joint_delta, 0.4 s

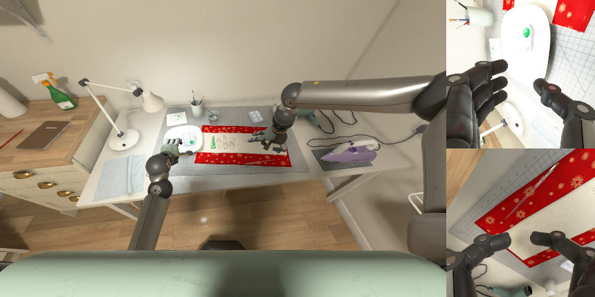R joints 103 36 -120 98 -65 0 95, 573 -228 920, 13 -4 -99, 56 83 4, 21, tips 0 -20 129, 23 103 129, 0 19 131, -23 103 129. L joints -8 5 -11 124 22 -63 -8, 572 226 916, 79 5 -61, -61 -4 -79, 32, tips 0 25 145, 23 -24 146, 0 -24 146, -23 -24 147. Torso joints 767. Base. Head 0 52. Camera 130 0 1487, 61 0 -79, 0 -100 0

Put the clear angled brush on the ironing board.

R432466520411502508625501t500500500i500500500m500500499r500500500 L538502481425542500500499t500500500i500500500m500500500r500500500 B500500500 E499500
